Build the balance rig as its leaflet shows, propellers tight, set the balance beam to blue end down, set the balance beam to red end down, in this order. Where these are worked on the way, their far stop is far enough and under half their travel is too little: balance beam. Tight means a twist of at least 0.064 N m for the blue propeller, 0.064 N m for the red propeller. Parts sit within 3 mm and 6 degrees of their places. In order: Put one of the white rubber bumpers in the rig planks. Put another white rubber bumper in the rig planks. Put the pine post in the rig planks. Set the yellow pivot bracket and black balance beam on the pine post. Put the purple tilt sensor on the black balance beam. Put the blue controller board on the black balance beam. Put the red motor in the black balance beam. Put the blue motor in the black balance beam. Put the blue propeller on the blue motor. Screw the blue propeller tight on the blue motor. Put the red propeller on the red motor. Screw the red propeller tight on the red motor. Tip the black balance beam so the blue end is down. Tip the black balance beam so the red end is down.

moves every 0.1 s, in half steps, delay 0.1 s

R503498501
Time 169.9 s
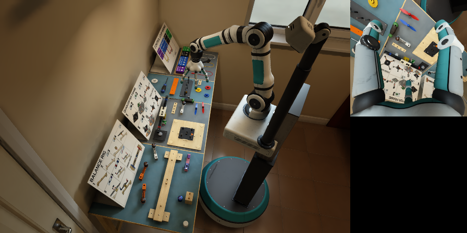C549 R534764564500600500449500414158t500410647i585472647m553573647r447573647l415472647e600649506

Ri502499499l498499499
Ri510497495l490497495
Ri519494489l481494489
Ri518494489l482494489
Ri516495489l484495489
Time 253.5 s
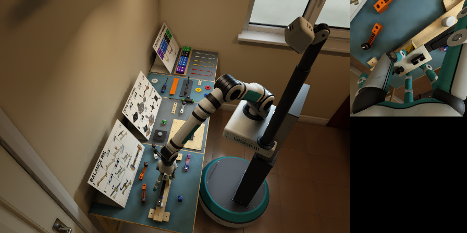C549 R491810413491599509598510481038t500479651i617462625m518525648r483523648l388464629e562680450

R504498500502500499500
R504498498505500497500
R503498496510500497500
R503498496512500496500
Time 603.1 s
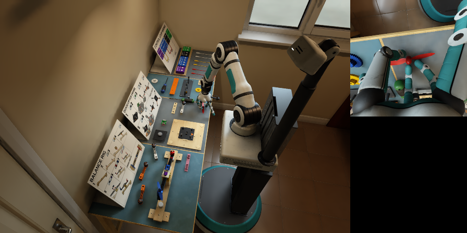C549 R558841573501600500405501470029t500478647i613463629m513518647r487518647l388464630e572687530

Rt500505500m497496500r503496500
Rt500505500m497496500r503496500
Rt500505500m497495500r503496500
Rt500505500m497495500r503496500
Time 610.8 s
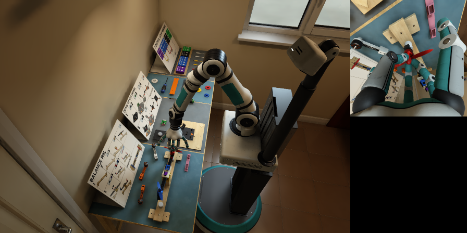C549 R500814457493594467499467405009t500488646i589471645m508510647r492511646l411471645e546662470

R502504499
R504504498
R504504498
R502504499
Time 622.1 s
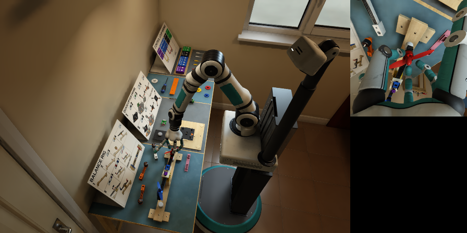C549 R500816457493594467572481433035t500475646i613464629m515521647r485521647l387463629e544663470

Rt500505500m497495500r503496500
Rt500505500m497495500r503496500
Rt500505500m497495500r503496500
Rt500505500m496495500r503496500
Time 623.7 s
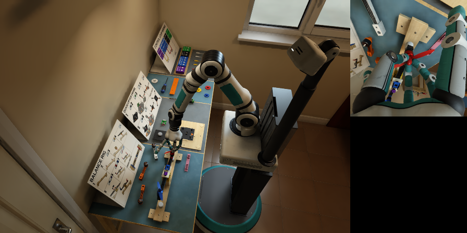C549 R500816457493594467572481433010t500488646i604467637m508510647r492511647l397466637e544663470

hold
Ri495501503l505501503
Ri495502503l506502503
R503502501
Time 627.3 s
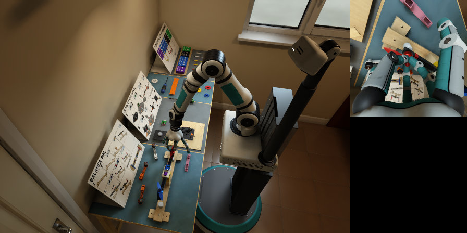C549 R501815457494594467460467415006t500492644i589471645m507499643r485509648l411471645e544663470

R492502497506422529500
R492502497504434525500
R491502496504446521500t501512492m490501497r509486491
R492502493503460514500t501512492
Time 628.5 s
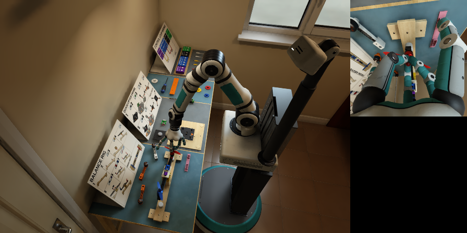C549 R500816458493594467534472411006t500492644i589471645m508498643r489511648l411471645e544663470

R499498494t500501500m500500501r501500500
R499496494t500499500m500501500r500501500
R499496494m500502500
R500494496t500500499r499501500
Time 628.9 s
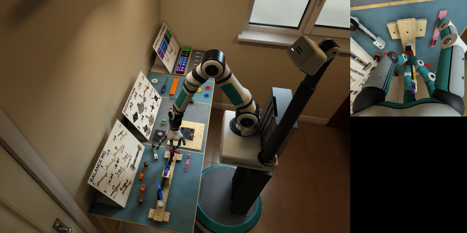C549 R500815457493594467534472411010t500489646i589471645m510497643r488512648l411471645e544663470

R500492500t500500499i502499499m499505501r499501500l498500499
R503490501t500496499i503499499m502509501r497504499l497499499
R503490501t500489501i513496493m507517503r497506499l487496493
R503490501t500483501i516495490m506526503r496508499l486495491
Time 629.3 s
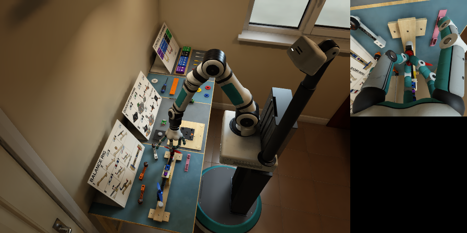C549 R500814457493594467534472411014t500487644i591470644m512500642r487514647l408470644e545662470

R504490503t500483502i515495490m507528503r496508500l485495489
R504492503t500492501i511496491m502514502r498505500l488496491
R502496504t500499501i508497494m500503502l491497493
hold
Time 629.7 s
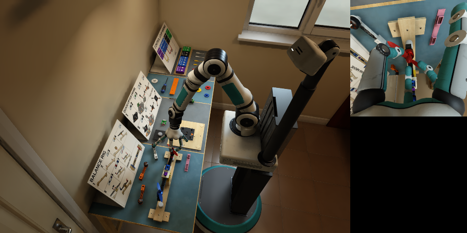C549 R500812458493594467534471410043t500470647i608465633m518526646r483522647l391465633e547661469

Ri503499497l498499498
R503498501i501500499m499498500
Rl499500499
Rl498500498
hold
Rl497499497
R502496504t500501500m500499500r501499500l498499498
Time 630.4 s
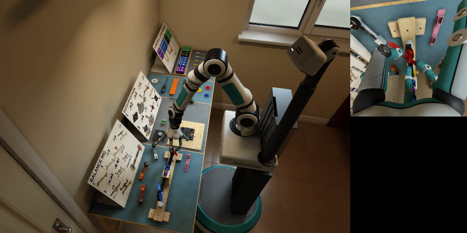C549 R500812458493594467534471410039t500472647i613463629m516522647r484522647l390464632e547661470

R502494504t500505498i499500501m498496498r503496498
R504492503t500502500i501500500m499498500r502498500
R505492502t500503499i500500501m498498499r502498499
R505494502498510496500t500506498i496501503m496495498r504495498l501500500
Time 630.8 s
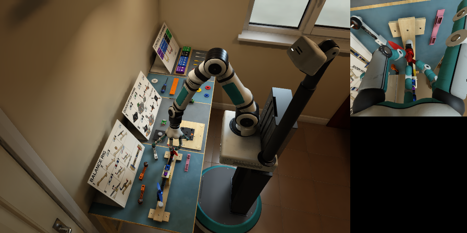C549 R500811458493594467534471410034t500475646i613463629m515520646r485520646l389464631e548661470

R504498503497528490500t500501500i499500500m499500500r501500500l498499498
R504500503496550484500t500503499i499500501m498497499r502497499l499500499
R503498501494570476500t500497502i503499498m502502502r498502502l496499496
R503498501494580471500r498502501
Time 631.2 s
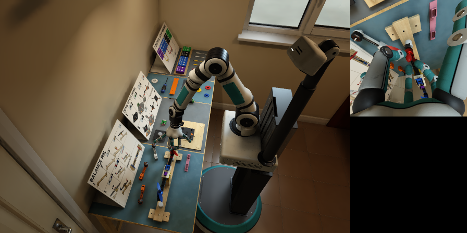C549 R500811458493594467504467406028t500478645i611464630m513518645r488517646l390464632e548660470

R501498502494584470500l496499496
R501498502494586470500
R503498501494586470500l496499496
R504500500494584471500
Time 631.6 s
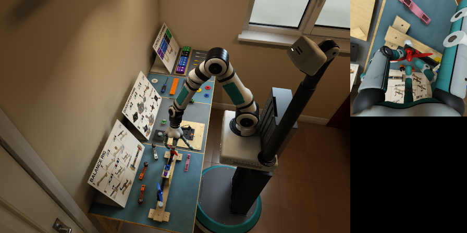C549 R500811459493594467440470426033t500476647i612463630m514519647r486520647l390464632e548660470

R503500501494584471500
R501498502494586470500
R503498501494586470500
R503500501494586470500
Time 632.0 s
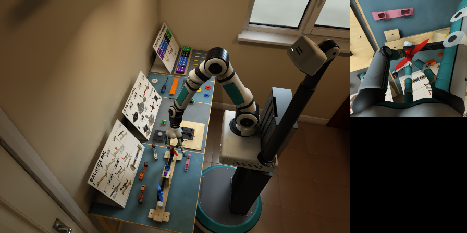C549 R500811458493594467403487481033t500476647i612463630m515519647r485520647l390464632e548660470

R502500499494586470500
R503498501494584470500
R503496501494584470500
R501496502494586471500
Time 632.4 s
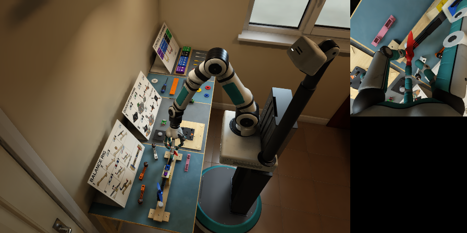C549 R500811458494594467411510545033t500476647i612463630m515519647r485520647l390464632e548660470

R501498502494586471500
R503500501494586470500
R503500501494584470500
R501498502494584470500
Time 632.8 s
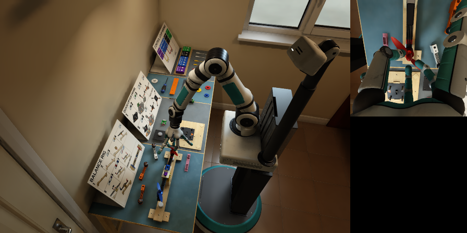C549 R500811458494594467462529588033t500476647i612463630m515519647r485520647l390464632e548660470

R503498501494586471500
R503498501494586471500
R503498501494586470500
R501498502494584470500
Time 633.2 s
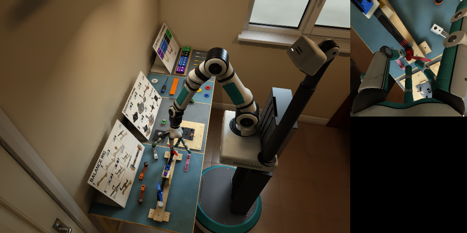C549 R500811458493594467530534589033t500476647i612463630m515519647r485520647l390464632e548660470

R503498501494584471500
R503498501495580473500
R503500501494568476500
R503500501497552481500
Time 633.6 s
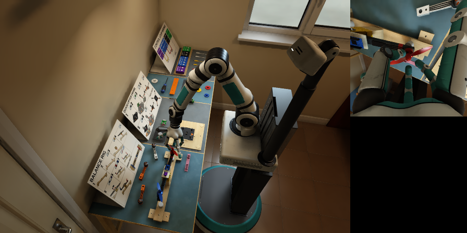C549 R500811458493594467582524552033t500476647i612463630m515519647r485520647l390464632e548660470

R503498501498538487500
R503498501498524492500
R503504501
R501508497
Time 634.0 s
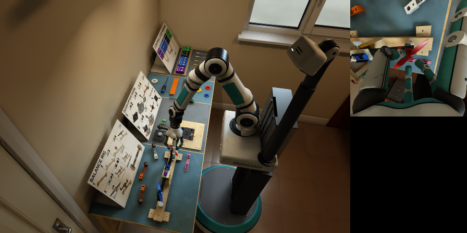C549 R500811458493594467594517529033t500476647i612463630m515519647r485520647l390464632e548660470

R500508496
R501506497
R502504499
R502504499
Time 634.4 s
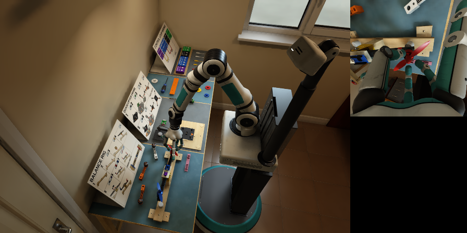C549 R500813457493594467594517529033t500476647i612463630m515519647r485520647l390464632e546662470

hold
R501502502
R501500502
hold
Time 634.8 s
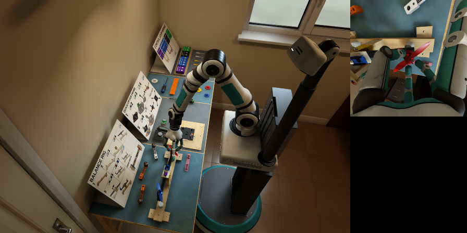C549 R500814457493594467594517529033t500476647i612463630m515519647r485520647l390464632e545662470

hold
Rt500504500m497497500r502497500l498499497
Rt500506500m496496500r503496500
Rm496495500r503496500
Rt500506500m496495500r503496500
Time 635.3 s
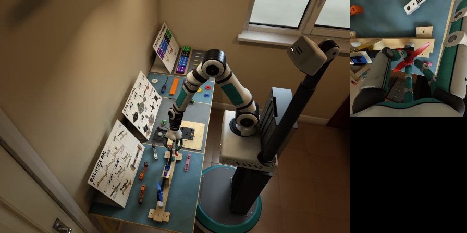C549 R500814457493594467594517529026t500480647i612463630m512517647r487517647l391465633e545662470

Rt500506500m496495500r503496500
Rt500506500m496495500r503496500
Rt500506499m496494499r503495499
Rt500501499m496494499r504495499
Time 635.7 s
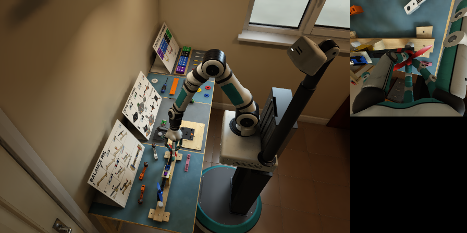C549 R500814457493594467594517529014t500486647i612463630m508512648r490513647l391465633e545662470

Rm499498499
Rt500505497m497496497r502498498l496499496
Rt500511495i498501502m495494495r503496497l498499498
Rt500514493i495502505m493491494r505493495l502500501
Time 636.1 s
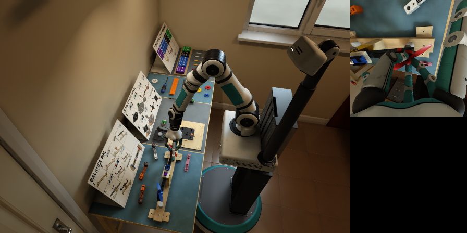C549 R500814457493594467594517529011t500486647i612463630m508510648r492511647l392465633e545662470

Ri492503507m493490494r505492495l504501504
Ri492502506l505502504
Ri493502505l504502503
R503498501501494502500i494502504l504501503
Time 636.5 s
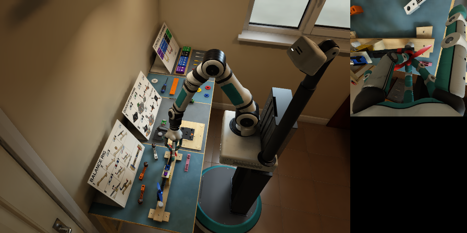C549 R500814457493594467594517529010t500488647i604466637m507510648r492511647l397466638e545662470

R503498501501484506500i494502504l505501503
R504500503501470511500i494502504
R504500503504456516500i494502504l502501501
R503500501503448519500l503501502
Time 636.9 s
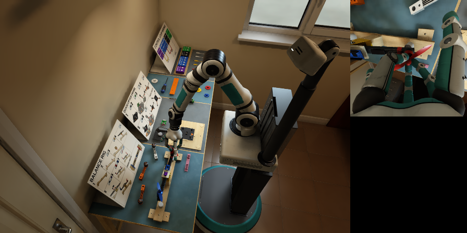C549 R500814457493594467586522545010t500488647i597468641m507510647r491511647l402468641e545662470

R503500501503446519500r506492495l504502502
R503502501503446519500
R503502501503446519500
R504500503505450518500r505492495l503501501
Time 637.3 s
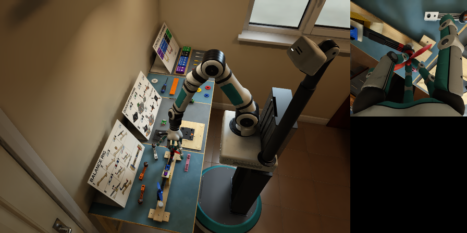C549 R500815457494594466557531576010t500488647i594469643m507510648r492511646l406470643e545663470

R504500503504458516500m493491493l504501502
R503500501502466513500
R503500501502476508500
R503500501500486504500t500510495m494492495r504493496
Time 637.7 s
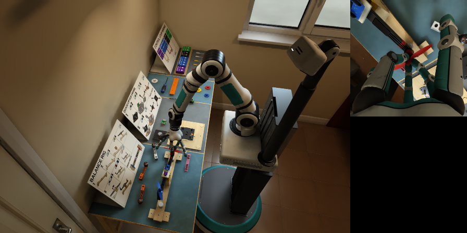C549 R500815457494594467528534590010t500488647i594469643m507510647r492511646l410471645e544663470

R503500501499494503500t500508496m495494496r503495497l501500500
hold
Rt500509495m495493495r504494496
Rt500510494m495492495r505493495
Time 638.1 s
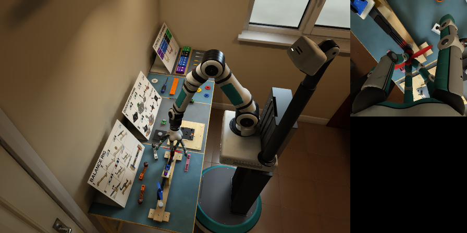C549 R500815457493594467523534591010t500487647i594469643m507510647r492511647l411471645e544663470

Rt500511494m494491495r505492495
Rt500512494m493491494
R503498501501490502500t500508496m495494496r503494497
R503498501502474508500t500509495m494493495r504493496
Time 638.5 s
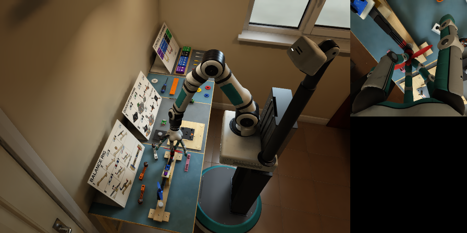C549 R500815457494594467522534591010t500488647i594469643m507510647r492511646l411471645e544663470

R503500501504456516500t500511494m494492494
R503500501505436522500m494491494r505492495
R503500501505424527500t500512493
R503500501506422529500
